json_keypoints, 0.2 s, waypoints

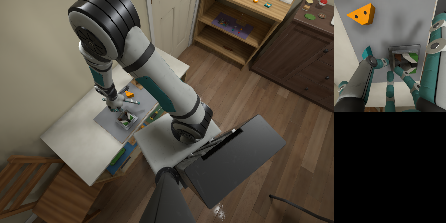R 432 220 108, 2 3 -100, -78 63 1, 22, tips 0 -19 147, 113 -36 129, 11 15 146, -11 15 146, -113 -37 129. Camera -13 157 895, 30 -20 -93, -55 -83 0
{"arm": {"points": [429.6, 216.3, 228.2, 447.8, 206.7, 108.1, 415.4, 233.0, 108.4], "thumb": [0.0, -18.6, 146.8], "index": [112.7, -36.3, 129.1], "middle": [10.7, 15.4, 146.3], "ring": [-11.4, 15.4, 146.2], "little": [-113.1, -36.6, 129.0]}}

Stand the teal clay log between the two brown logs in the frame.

{"arm": {"points": [466.0, 230.3, 226.1, 487.0, 226.9, 106.1, 446.9, 238.8, 106.1], "thumb": [0.0, -18.4, 146.8], "index": [113.3, -36.3, 128.6], "middle": [10.7, 15.5, 146.3], "ring": [-11.4, 15.5, 146.2], "little": [-113.0, -36.5, 129.4]}}
